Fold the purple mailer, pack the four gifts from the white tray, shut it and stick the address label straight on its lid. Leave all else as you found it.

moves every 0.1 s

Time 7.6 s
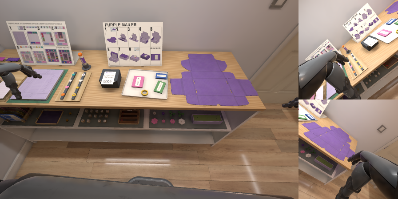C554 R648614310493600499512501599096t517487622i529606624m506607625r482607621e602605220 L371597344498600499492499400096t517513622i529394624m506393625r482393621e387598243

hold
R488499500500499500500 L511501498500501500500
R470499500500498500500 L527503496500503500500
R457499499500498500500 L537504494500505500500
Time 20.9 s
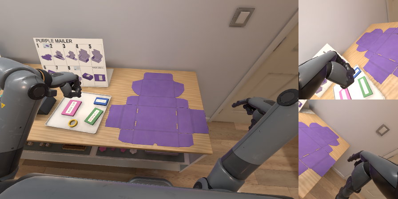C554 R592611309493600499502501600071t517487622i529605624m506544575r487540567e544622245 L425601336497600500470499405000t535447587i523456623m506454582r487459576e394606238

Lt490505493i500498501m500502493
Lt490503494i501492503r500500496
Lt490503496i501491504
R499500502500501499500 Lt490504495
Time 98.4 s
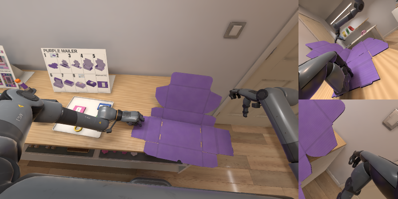C554 R620646349493600498485501599096t519470614i527581605m506585611r484579606e606600239 L488675334547588504412547496000t523456581i523457622m506456575r487460567e405578298

Re495484501 Le513498498
R499500501e495484502 L497507500e513499497
Re496486502 L497507500i499509495e512500496
Re496489502 Le511500497
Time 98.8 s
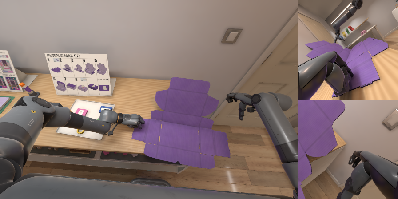C554 R620656349493600498485501599096t519470614i527581605m506585611r484579606e604603240 L488685334547588504412547496000t523456581i523457622m506456575r487460567e410586298

R500500501e497491501 Le509500497
R500499501
Re499496501 L496506500e504502498
hold
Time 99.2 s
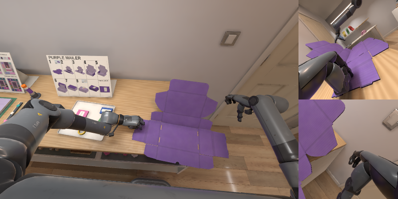C554 R620659349493600498485501599096t519470614i527581605m506585611r484579606e603604240 L488688334547588504412547496000t523456581i523457622m506456575r487460567e412589297

hold
Li499509495
Li499510495
hold
R496500501 L497507500
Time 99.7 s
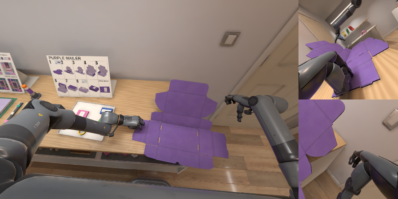C554 R620659349493600498485501599096t519470614i527581605m506585611r484579606e603604240 L488689334547588504412547496000t523456581i523457622m506456575r487460567e412589297

R483499503 L497507500i499509495
R470499504 L497508500
R465499504
R465499504 L496509500
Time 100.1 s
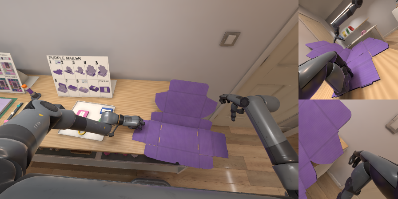C554 R610659350493600498485501599096t519470614i527581605m506585611r484579606e601607239 L488689334547588504412547496000t523456581i523458622m506456575r487460567e412589297

R469498504
R473498503
R475498503
R477497500
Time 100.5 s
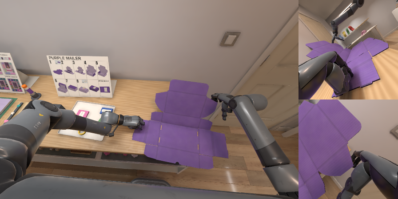C554 R598658351493600498485501599096t519470614i527581605m506585611r484579606e597609239 L488689334547588504412547496000t523456581i523457622m506456575r487460567e413589297

R484493490
R491489480
R494488474
R495489472 Li499510495
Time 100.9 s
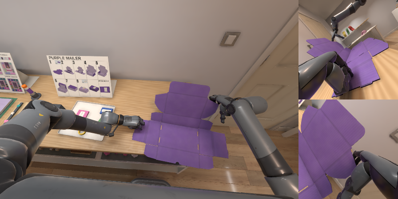C554 R593653343493600498485501599096t519470614i527581605m506585611r484579606e597610231 L488689334547588504412547496000t523456581i523457622m506456575r487460567e413589297

R495491472499499500500
R495493472499497500500
R495496472499496500500 Li499509495
R495498472500495500500 Li499508495
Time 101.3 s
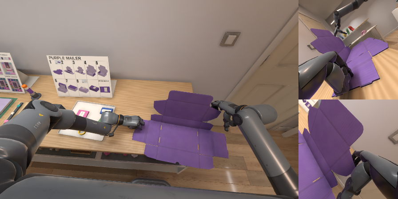C554 R591650330494600498482501598096t519470614i527581605m506585611r484579606e598607218 L488689334547588504412547496000t523456581i523457622m506456575r487460567e413589297

R495500472500494501500 Li499507496
R495501472499494501500
R495504473499494500500
R494506473499494500500 Li499508496
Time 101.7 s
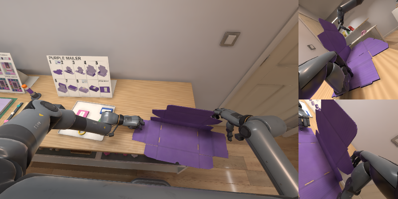C554 R588650318494600497473501596096t519470614i527581605m506585611r484579606e599603206 L488689334547588504412547496000t523456580i523457622m506456575r487460567e413589297

R495508473499495500500
R496510473500495500500e495491476 Li499509495
R496513474500494500500
R496515475499494500500 Li499510495
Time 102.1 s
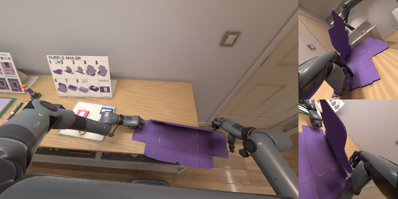C554 R587654306494600497466501594096t519470614i527581605m506585611r484579606e597598195 L488688334547588504412547496000t523456580i523457622m506456575r487460567e412589297

R496517476499494500500 Li499510495
R496519477499495500500
R497520479500495500500
R497522480500494500500
